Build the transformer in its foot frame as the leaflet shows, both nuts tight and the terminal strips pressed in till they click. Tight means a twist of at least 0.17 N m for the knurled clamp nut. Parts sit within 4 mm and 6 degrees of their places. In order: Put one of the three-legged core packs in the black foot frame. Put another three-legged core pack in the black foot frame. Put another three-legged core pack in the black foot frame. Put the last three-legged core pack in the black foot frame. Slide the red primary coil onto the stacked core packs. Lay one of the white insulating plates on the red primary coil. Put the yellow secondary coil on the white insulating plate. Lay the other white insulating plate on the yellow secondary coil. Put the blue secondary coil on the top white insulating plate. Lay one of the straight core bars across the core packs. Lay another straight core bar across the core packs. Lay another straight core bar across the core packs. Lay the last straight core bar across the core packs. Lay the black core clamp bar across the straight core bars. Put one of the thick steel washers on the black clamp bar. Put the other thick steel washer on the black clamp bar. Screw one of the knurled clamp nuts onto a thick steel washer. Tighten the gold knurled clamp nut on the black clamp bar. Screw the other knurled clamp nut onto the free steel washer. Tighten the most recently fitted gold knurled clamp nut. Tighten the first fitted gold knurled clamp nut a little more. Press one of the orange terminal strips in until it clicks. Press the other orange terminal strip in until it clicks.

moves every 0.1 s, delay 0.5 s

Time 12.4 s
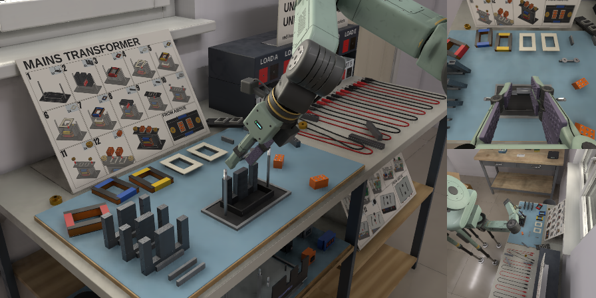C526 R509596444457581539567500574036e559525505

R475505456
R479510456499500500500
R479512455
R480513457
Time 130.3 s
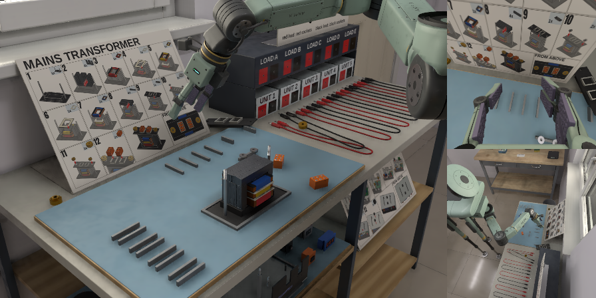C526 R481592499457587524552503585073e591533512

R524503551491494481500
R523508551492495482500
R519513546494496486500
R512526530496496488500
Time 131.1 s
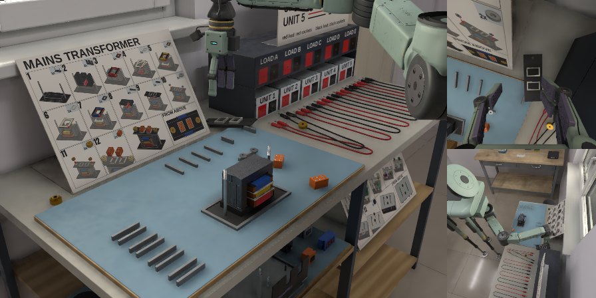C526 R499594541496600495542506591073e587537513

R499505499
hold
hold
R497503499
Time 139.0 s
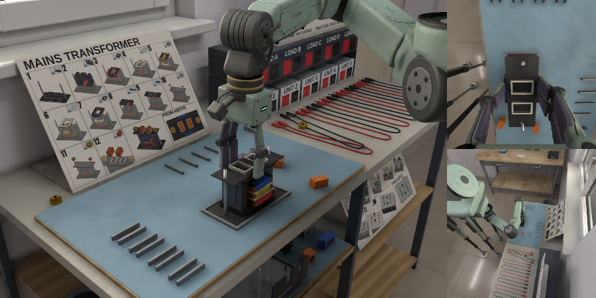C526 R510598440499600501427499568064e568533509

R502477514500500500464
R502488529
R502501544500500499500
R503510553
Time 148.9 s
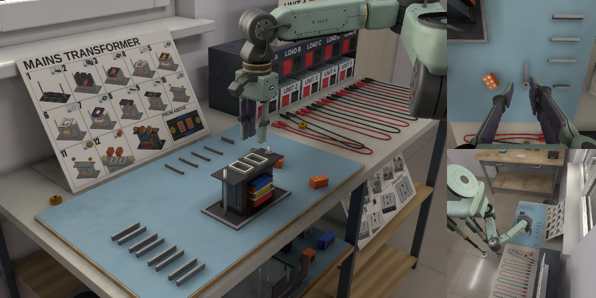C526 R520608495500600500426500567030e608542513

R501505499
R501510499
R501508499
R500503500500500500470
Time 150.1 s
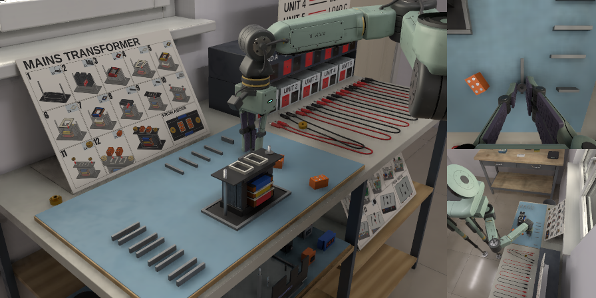C526 R520617499500600500427500568016e608546513

R499490498
R498482495
R497479487500499500500
R495479479500496500500
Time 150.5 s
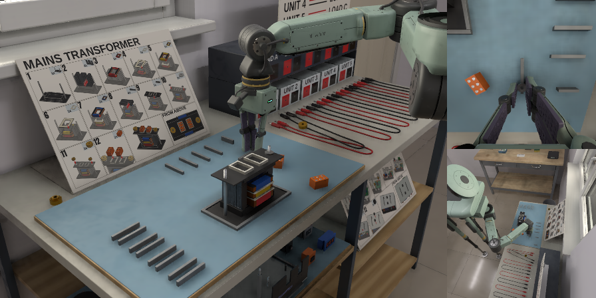C526 R520617499500600500427500568016e609546513

R492479471500487500500
R488479466500478499500
R486478460500476499500
R484477457500478500500
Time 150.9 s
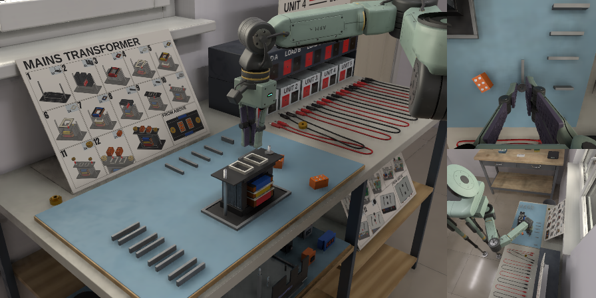C526 R519611497500600500427500568015e608544513

R486477456499478500500
R486477456499477500500
R485478455499476500500
R483478452500475500500
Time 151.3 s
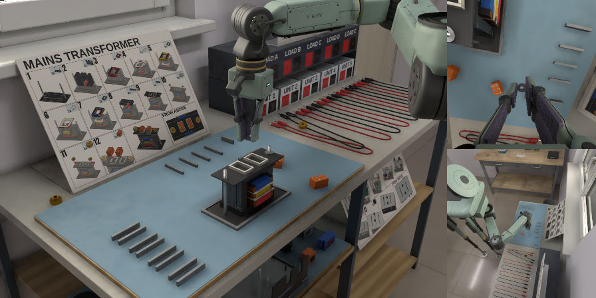C526 R515602484500600501413500549015e602539513

R484481449500478500500
R487485448500481500500
R491496452499480500500
R493508457499480500500
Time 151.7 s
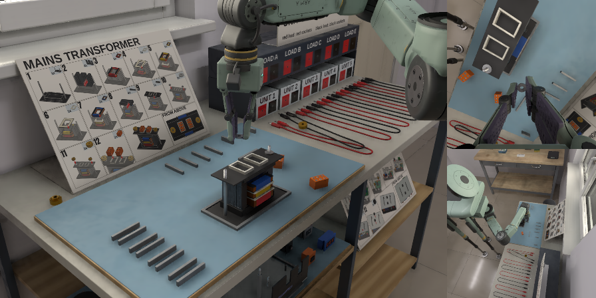C526 R509592465500600500402500518015e588534513

R497516470499488500500
R499517481499495500500
R500510492
hold
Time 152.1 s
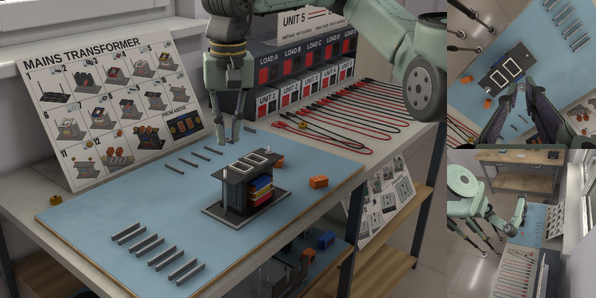C526 R503585443500600501401500485015e568529508

R500500500
hold
R500501500
R501503500
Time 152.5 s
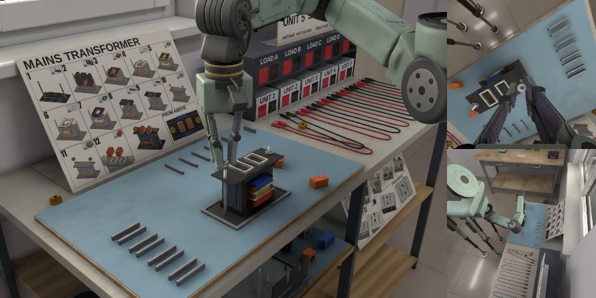C526 R501591432500600500405500470015e556531504

R502505500
R501505500
R500504499
R500503499
R500503500
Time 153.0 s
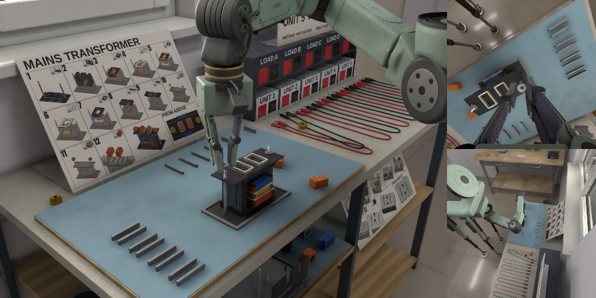C526 R501591432500600500405500470015e556532504

R500504501
R501503500
R501503500
R500505500501500500500
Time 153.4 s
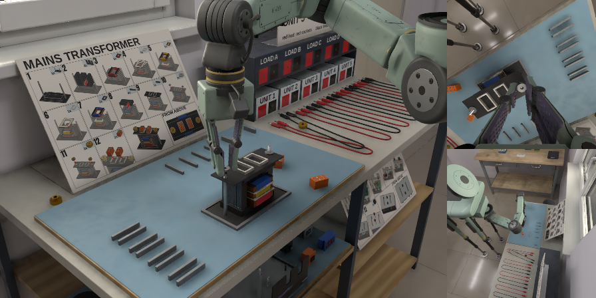C526 R502593431500600500405500470015e555532504

R499506500
R499506499
R500505500
R501503500
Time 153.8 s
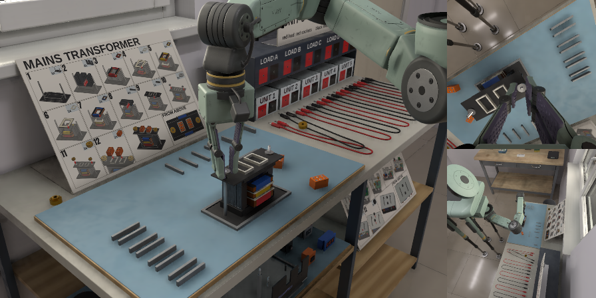C526 R502595431500600500405500470015e556533505

R500500500
hold
hold
hold
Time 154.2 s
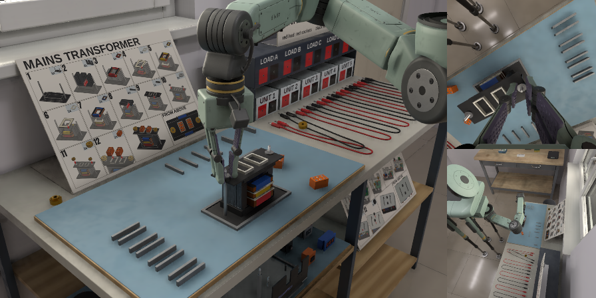C526 R502597431500600501405500470015e555534504

hold
hold
R500500500500500500514
R500500500500500500511
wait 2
R500500500
R500491500
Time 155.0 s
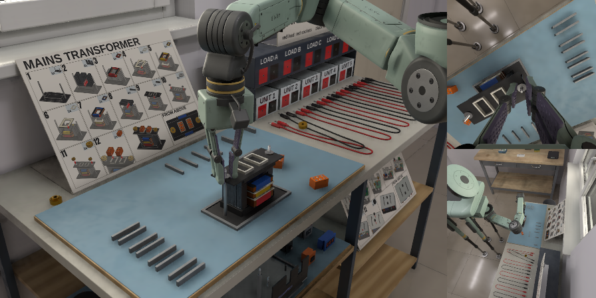C526 R502597431500600501405500470015e555534504

R500480500
R503474507500503500500
R508476516500506500511
R515486530500511501500
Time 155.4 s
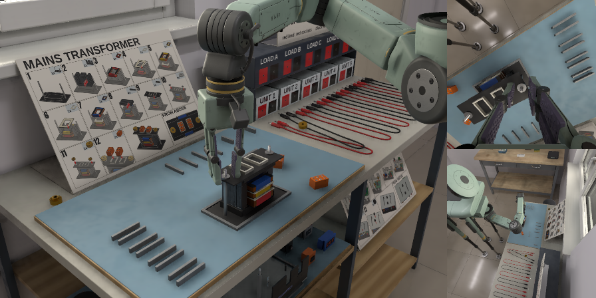C526 R502597431500600501405500470027e555534504

R520498541501516501500
R522505548501519501500
R522507547501520501500
R524508548501520501500
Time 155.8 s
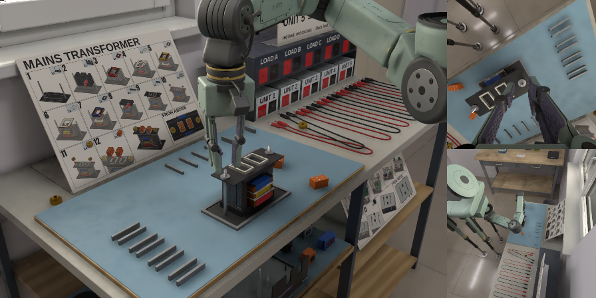C526 R502590432500600501404500472027e557531504

R524508546502518501500
R523507546502516500500
R521505545501516500500
R522505546501516500500
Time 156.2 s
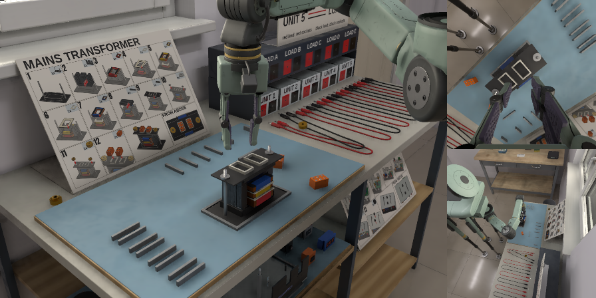C526 R510587448498600501400498493038e576531510

R525507547502516500500
R526509546502515500500
R526509546502515500500
R526509548502516500500
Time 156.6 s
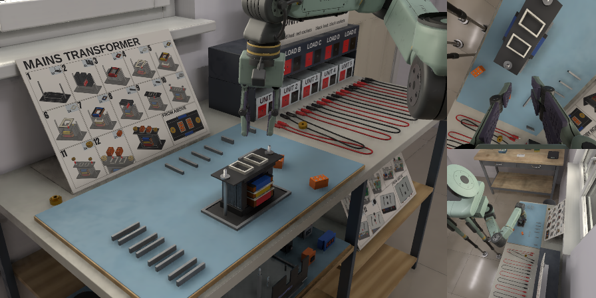C526 R520591469497600504402497520038e600534512

R524509548502516500500
R523508547502516500500
R523507546502516500500
R523507547502518500500
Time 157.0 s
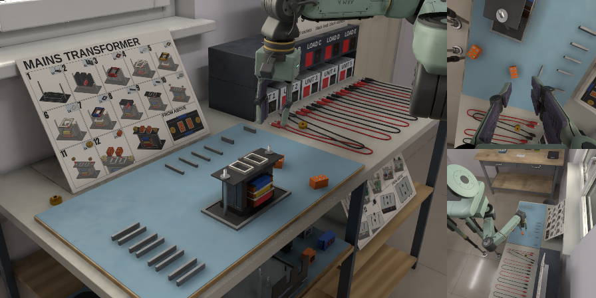C526 R531593488498600505410496542038e619538509

R522509548503520500500
R522510548503520500500
R523512547502519500500
R519518538502515500500
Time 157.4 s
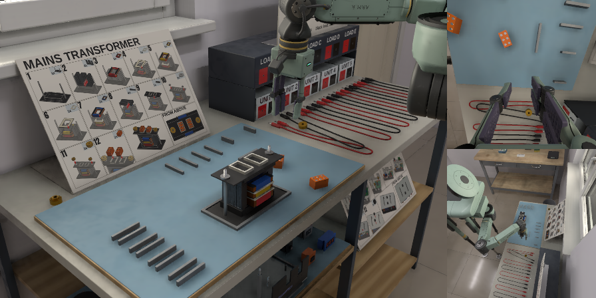C526 R541597509499600508422494563038e632541505

R513525528502510499500
R506528516501505499500
R501525506501502500500
R499515501
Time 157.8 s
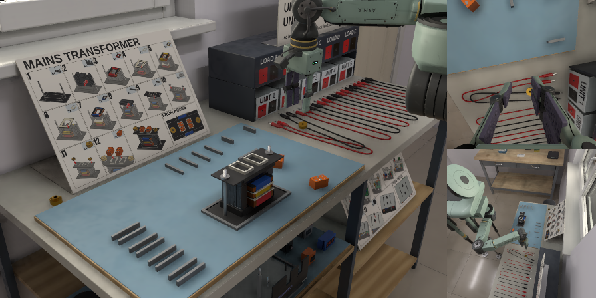C526 R550600527501599510440493580038e638542501

R499505499
hold
R499500500
R499499500
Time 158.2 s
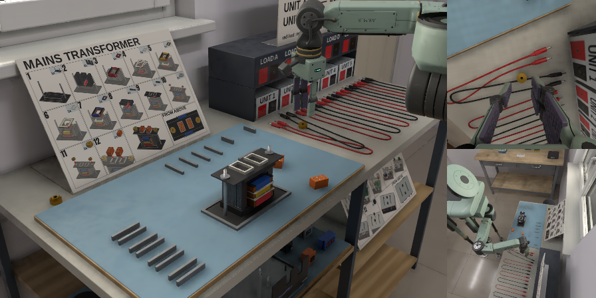C526 R558610542504599511457492590038e639547502

R500488501
R500475502e500491499
R500470501
R500473500
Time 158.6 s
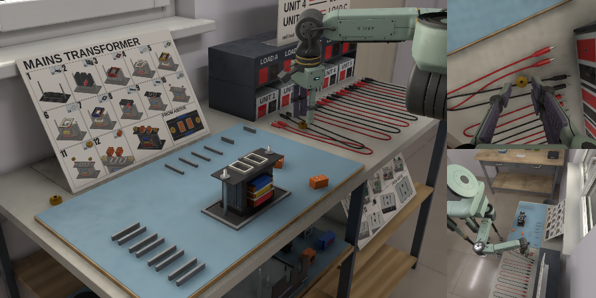C526 R558614542504599512458491590038e639548502

R500483499
hold
R500500500
hold
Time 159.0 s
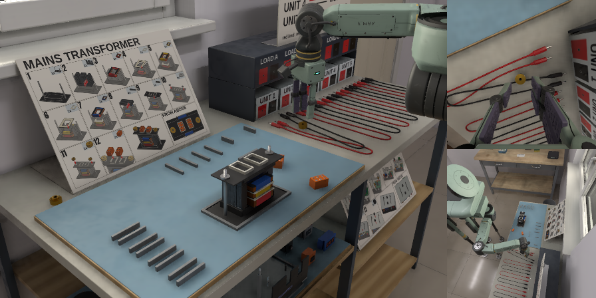C526 R557609543504599512458491590038e639546502

hold
B500502500
B499507500
B498514500
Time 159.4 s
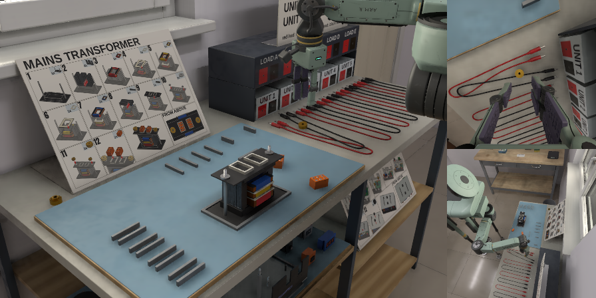C526 R558601542504599512457491590038e639543501

B497520500
B496524501
B496529501
B496533500
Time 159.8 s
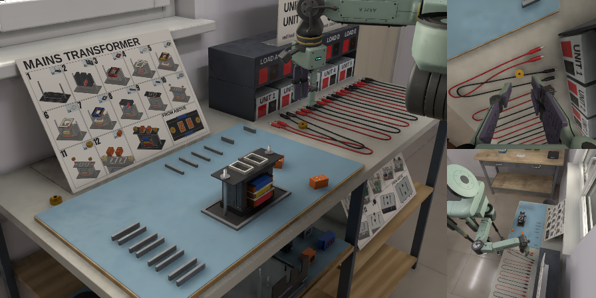C526 R557602542504599512457491590038e639543501

B495536500
B494538501
B494540501
B494543500
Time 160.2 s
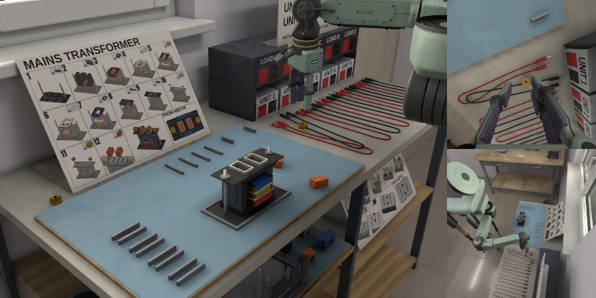C526 R553602534504599512457491590038e635543494

B494543500
B494541501
B494540501
B495538501
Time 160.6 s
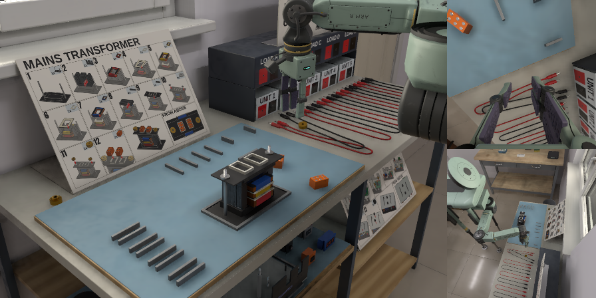C526 R546602520504599512457491590038e628543481

B495537500
B495533500
B496529500
B497524501
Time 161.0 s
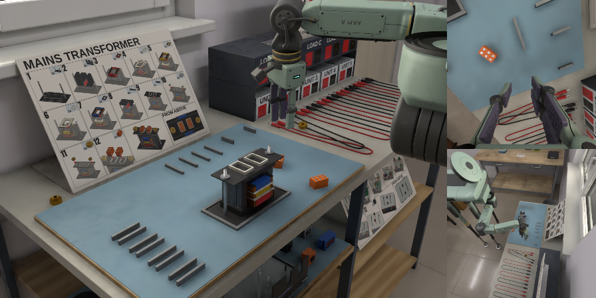C526 R537602503504599512457491590038e620543464

B497520501
B498514500
B499508500
hold
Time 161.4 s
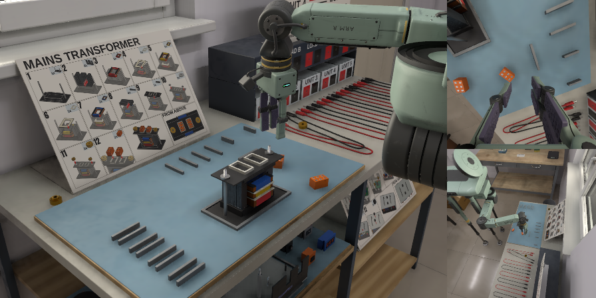C526 R530602489504599512457491590038e612543450

hold
hold
hold
R505501511501500499492
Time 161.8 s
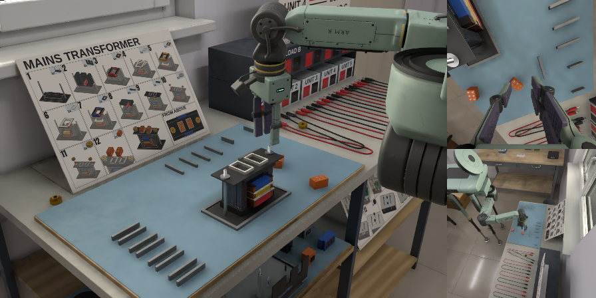C526 R527601482504599512457491590038e608543442

R512502523501500498500
R518504535502500497500
R521505543503500497500
R522505545503500496500
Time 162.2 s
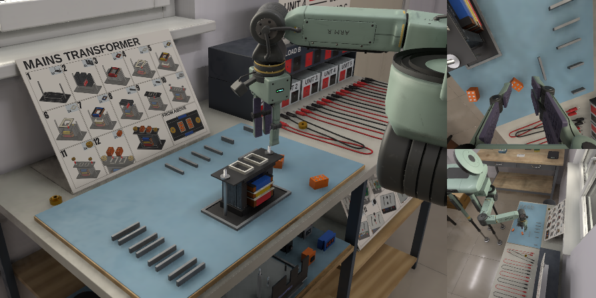C526 R526602482504599512457491590038e608543441

R524505546503501496500
R524502545504501496500
R525500545504500496500
R524501547504500496500
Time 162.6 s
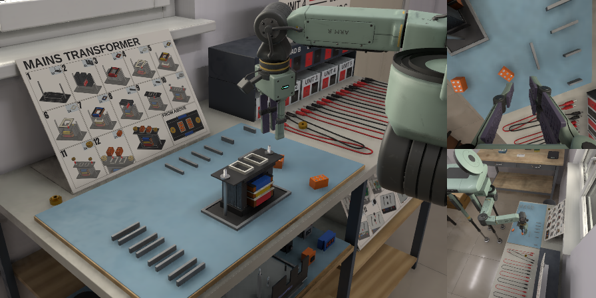C526 R532603493507599514457491590030e607543442

R523503547503500496500
R522506544504500496500
R520508539505500495500
R517510532
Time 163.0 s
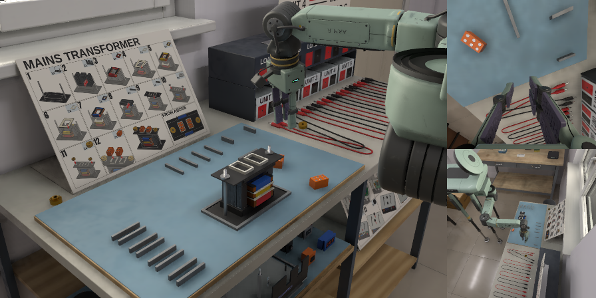C526 R542604513513598517457490590030e604543443

R513512526
R509516519
R506518513
R502512506
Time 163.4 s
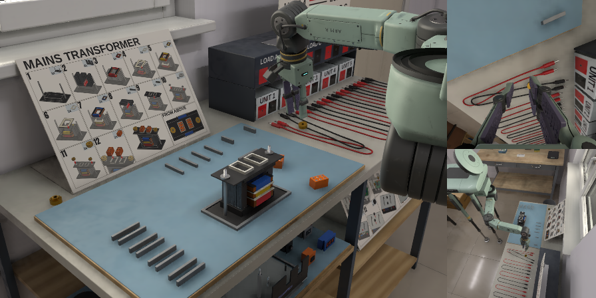C526 R552606532518596521457489589030e597545447

hold
hold
hold
hold
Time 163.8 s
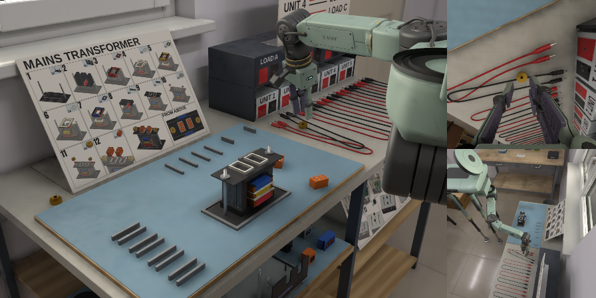C526 R557612542520595523456488589030e591549450

R499501499
R497503498
R497504499
R498504500
R499504500
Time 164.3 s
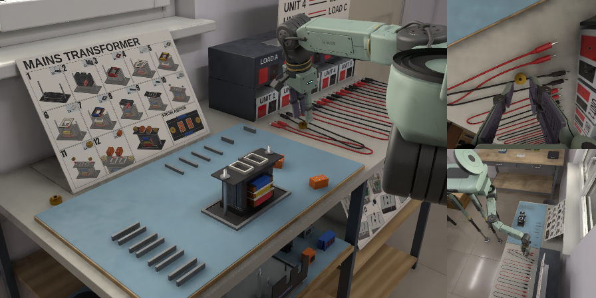C526 R557614542520595523456488589030e591550450

R499504500
R499505500
R500505500
R500505499
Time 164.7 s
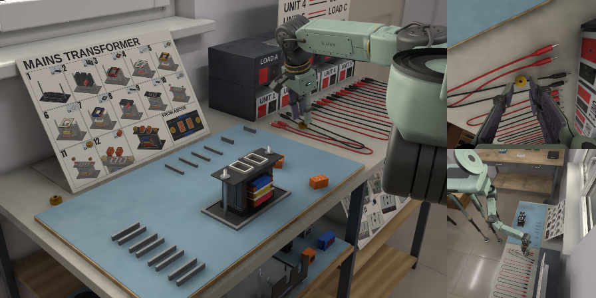C526 R557615542520595523456487589030e591551450

R500504499
R500504499
R500504500
R500503500
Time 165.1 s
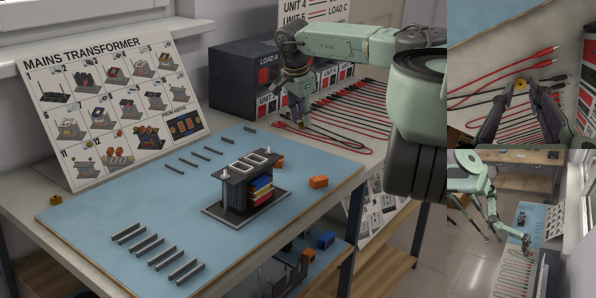C526 R556617542520595523456487589030e590552450

hold
R500500500500500500471
hold
hold
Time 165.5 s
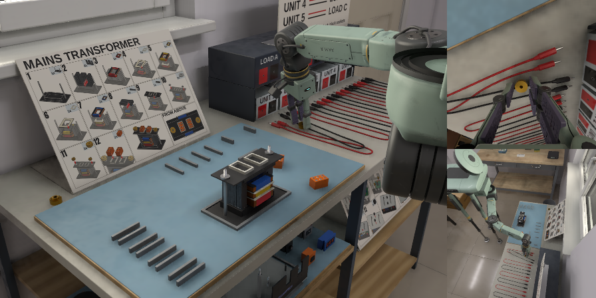C526 R556619542520595523456487589030e591552450

hold
hold
hold
hold
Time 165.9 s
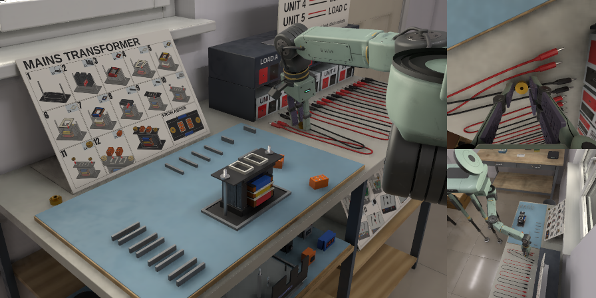C526 R556620542520595523456487589029e590553450

hold
hold
hold
R500490500
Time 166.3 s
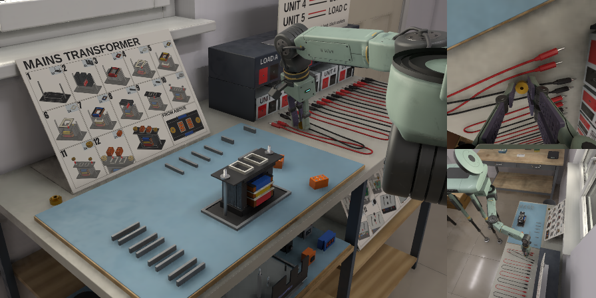C526 R556620542520595523456487589023e590553450

R499478499500499500500
R498471495499495501500
R496470489499490501500
R493476477498485501500e524488489
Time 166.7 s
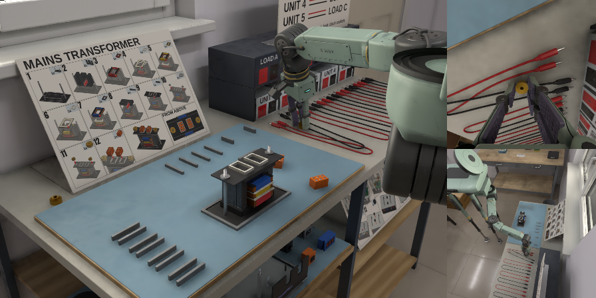C526 R556620542520595523456487589022e590553450

R489483467497482501500e528493487
R487487463496476502500
R487488463494469502500
R485488459493467501500
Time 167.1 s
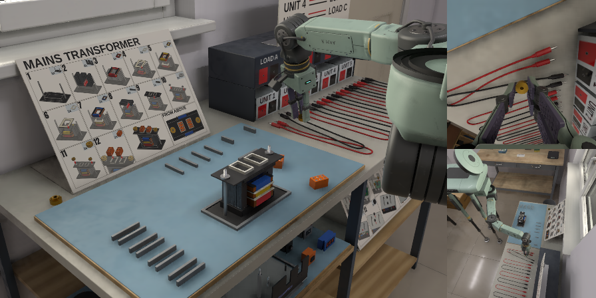C526 R556612541519595524453487588022e592549450

R482487454494467501500
R480487452494467500500
R480487451494468500500
R481488451493469499500
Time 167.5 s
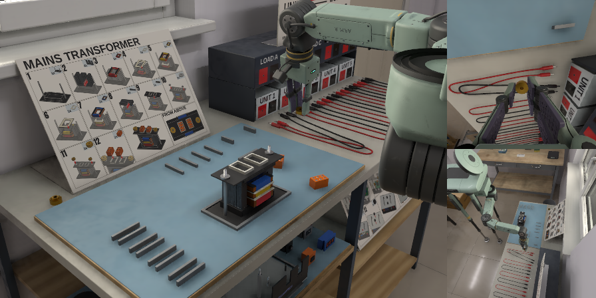C526 R551604529511596525431489572022e603545444

R482488451494470498500
R481487452494470498500
R481487453495470498500
R481488452495470497500
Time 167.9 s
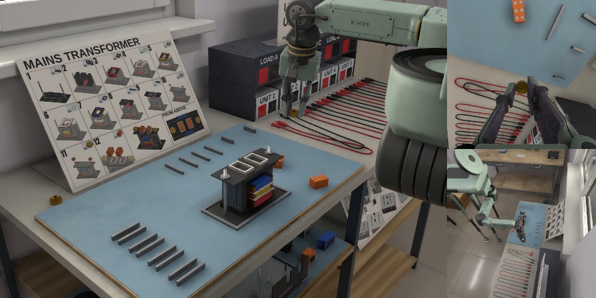C526 R544598510499598520406492532022e613542438

R482489452495469496500
R484491458496467496500
R488493467496468496500
R490496473497476496500
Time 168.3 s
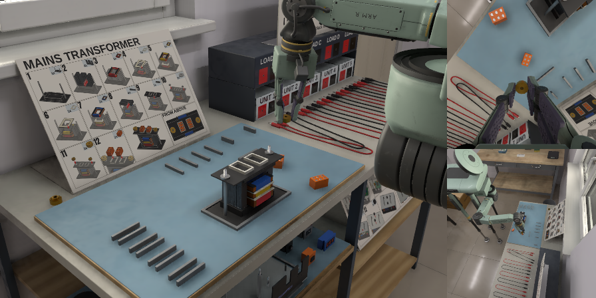C526 R536592489494599511401496488022e616540435

R491500476498486498500
R492505478
R494508482
R497506489500500500500
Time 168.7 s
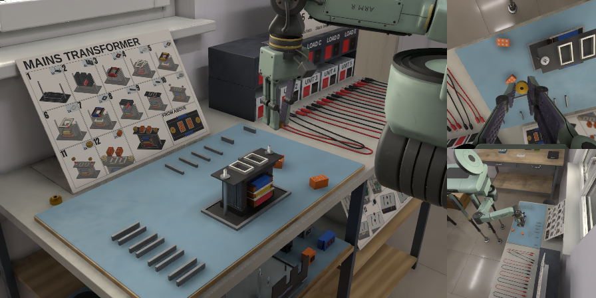C526 R530588472496600504413499451022e615538435

R499502496
hold
hold
hold
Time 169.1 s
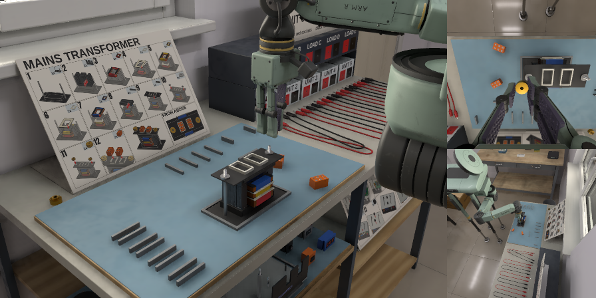C526 R525588459500600500432500427022e613538437

R499502500
R498504499500499500500
R498505500
hold
